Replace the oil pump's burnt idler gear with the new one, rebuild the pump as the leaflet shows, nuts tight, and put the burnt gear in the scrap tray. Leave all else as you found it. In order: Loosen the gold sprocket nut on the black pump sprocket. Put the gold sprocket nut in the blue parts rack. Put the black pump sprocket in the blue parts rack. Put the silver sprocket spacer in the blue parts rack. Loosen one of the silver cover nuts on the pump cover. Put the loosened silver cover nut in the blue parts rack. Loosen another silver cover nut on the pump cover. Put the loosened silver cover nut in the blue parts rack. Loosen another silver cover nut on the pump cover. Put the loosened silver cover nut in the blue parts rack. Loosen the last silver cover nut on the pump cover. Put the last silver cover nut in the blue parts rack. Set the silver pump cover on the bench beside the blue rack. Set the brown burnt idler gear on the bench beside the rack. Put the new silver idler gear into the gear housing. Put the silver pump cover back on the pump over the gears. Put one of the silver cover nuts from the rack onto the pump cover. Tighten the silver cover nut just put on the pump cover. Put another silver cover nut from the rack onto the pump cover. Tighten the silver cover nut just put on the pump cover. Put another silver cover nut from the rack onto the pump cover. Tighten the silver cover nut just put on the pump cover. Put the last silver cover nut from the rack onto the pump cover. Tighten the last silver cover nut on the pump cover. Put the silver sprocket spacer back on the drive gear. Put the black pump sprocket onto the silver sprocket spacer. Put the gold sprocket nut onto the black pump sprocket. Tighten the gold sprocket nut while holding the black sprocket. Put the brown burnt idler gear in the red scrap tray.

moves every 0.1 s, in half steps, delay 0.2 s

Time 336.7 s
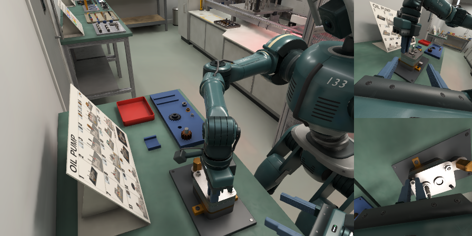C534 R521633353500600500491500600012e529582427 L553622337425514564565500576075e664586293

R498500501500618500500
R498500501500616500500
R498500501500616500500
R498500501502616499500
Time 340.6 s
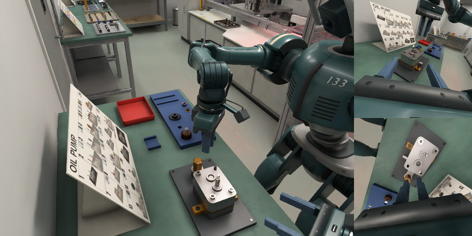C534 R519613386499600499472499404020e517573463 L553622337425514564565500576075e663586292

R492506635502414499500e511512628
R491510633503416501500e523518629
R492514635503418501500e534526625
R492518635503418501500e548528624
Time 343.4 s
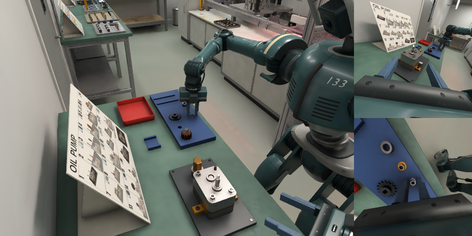C534 R515650472500600500600500502023e551588537 L553622337425514564565500576075e663586293

hold
hold
hold
hold
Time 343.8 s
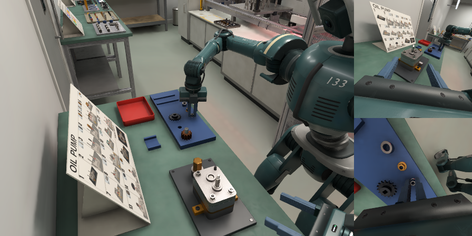C534 R515650472500600500600500502013e551588537 L553622337425514564565500576075e663586293

hold
R501474497
R501446490500494500500
R505420468500474500500
R507408442500452500500e453486469
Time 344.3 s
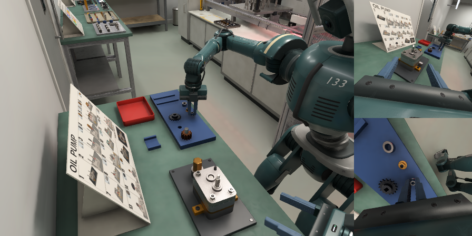C534 R515644471500600500600500504012e551587537 L553622337425514564565500576075e663586293

R511416412500428500500e428484444
R514434389501410497500e413486420 Le500500500
R516452379501400497500e411488401
R516466375500394500500e420488391
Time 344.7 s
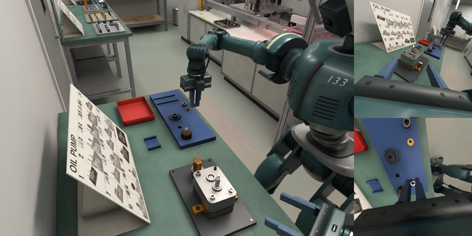C534 R517628457499600500589501546012e542585530 L553622337425514564565500576075e663585292

R518476371498392501500
R519484369498390501500
R517492370500390500500
R517496370500390500500e469480373
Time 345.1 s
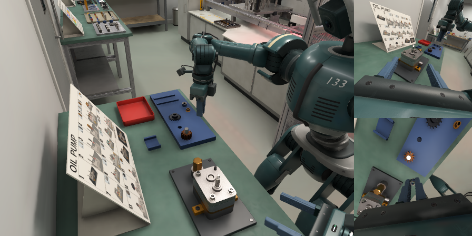C534 R520621429500600500527500596012e523582505 L553622337425514564565500576075e663586293

R517502370498388501500e483474377
R516504372498390501500e494488380
R516512379498398501500
R514520392498410501500
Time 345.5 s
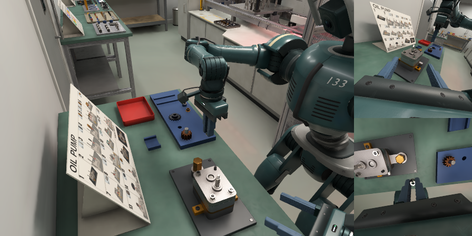C534 R523620401500600501445499583012e516579477 L553622337425514564565500576075e663586293

R510528426498436501500
R505530459498462501500
R498524483498484501500
R497518495
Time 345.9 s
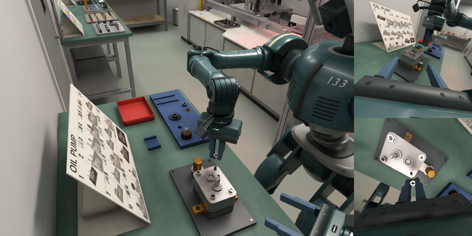C534 R526624380500600501408500538012e517580454 L553622337425514564565500576075e663586292

R500512500
R499506503500500500500
R498502501
hold
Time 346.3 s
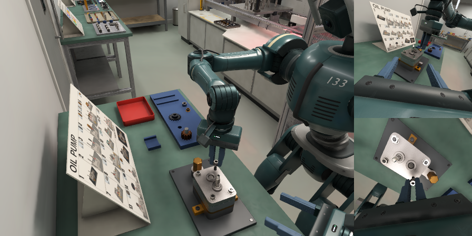C534 R526628379500600500406500534012e518582452 L553622337425514564565500576075e663586293

R500502500
hold
hold
hold
R500506500
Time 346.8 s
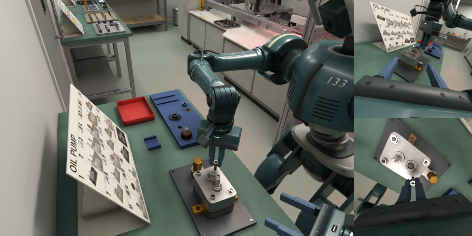C534 R526628379500600500406500534012e518582453 L553622337425514564565500576075e663586293

R501512502
R501514502
R500512500
R502510499
R501510502
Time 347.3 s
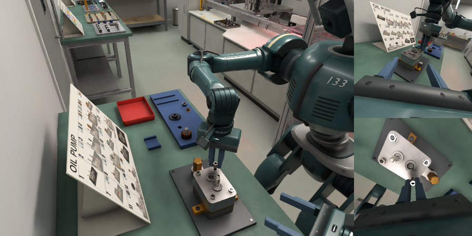C534 R526630379500600500406500534012e518583453 L553622337425514564565500576075e663586293

hold
hold
R501500502
hold
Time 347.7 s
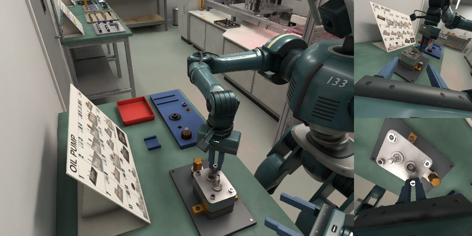C534 R526632379500600500406500534012e517584453 L553622337425514564565500576075e663586293

R501500502502508499500
R501500502502550499500
R501500502502594499500
R501500502499612498500
R501500502499616498500
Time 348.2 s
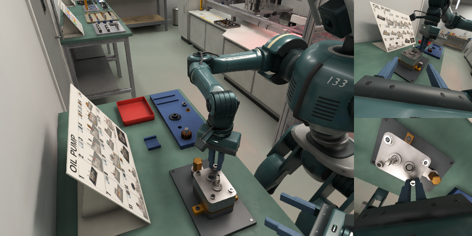C534 R526632379500600500413500550012e518584453 L553622337425514564565500576075e663586293

R501500502501616497500
R501500502501616497500
R501500502501616497500
R501500502499618498500
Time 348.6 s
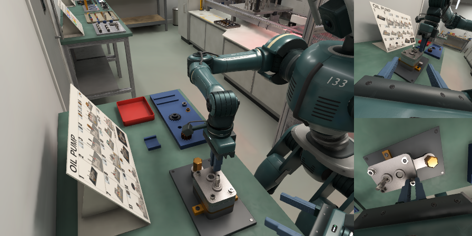C534 R526632379500600500482500598012e518584453 L553622337425514564565500576075e663586293

R501500502499618498500
R501500502501616497500
R501500502501616497500
R500500500500618500500e501492497
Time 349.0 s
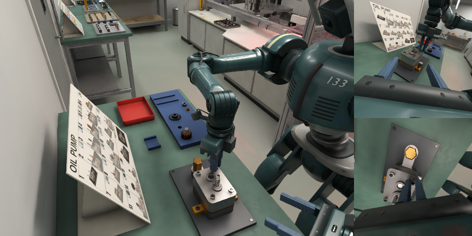C534 R526632379500600500566500575012e517585453 L553622337425514564565500576075e663586293

R500500500500616500500
R500500500499616498500
R500500500501616497500
R500500500501616497500
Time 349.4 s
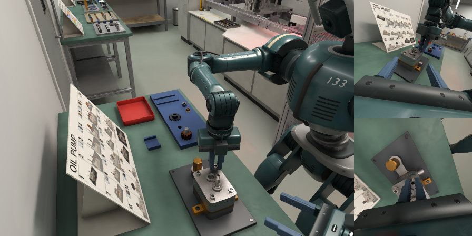C534 R526632379500600500600500496012e518584453 L553622337425514564565500576075e663586293

R500500500500616500500
R500500500500616500500
R500500500499616498500
R500500500499616498500
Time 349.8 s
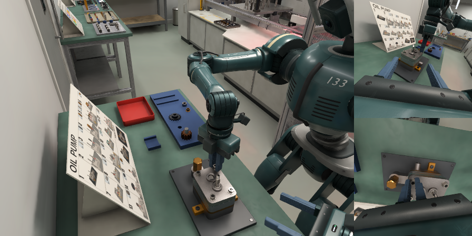C534 R526632379500600500560500420012e518584453 L553622337425514564565500576075e663586293

R498500501501616497500
R498500501501614497500e500494500
R498500501500604500500
R498500501500584500510
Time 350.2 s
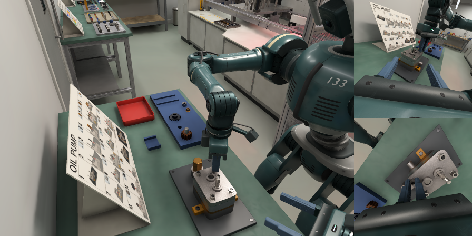C534 R526632379500600500475500403012e517584453 L553622337425514564565500576075e663586293

R499500503500548500507
R500500500500516500500
hold
R502498499500492500500
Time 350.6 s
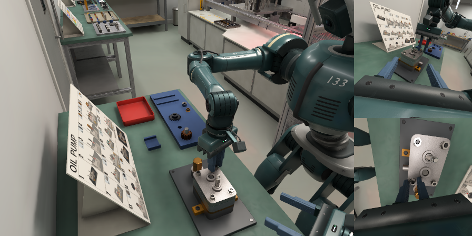C534 R526632380500600500424500435022e517583454 L553622337425514564565500576075e663585292

R500498500500452500500
R500498500500408500500
R500500500501390502500
R500500500499388503500
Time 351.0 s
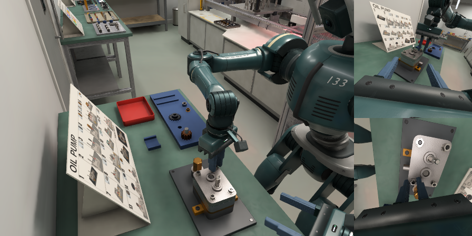C534 R526632379500600500434500425019e517583453 L553622337425514564565500576075e663585292

R500500500498388501500
R500500500500388500500
R500500500501388502500
R500500500501388502500
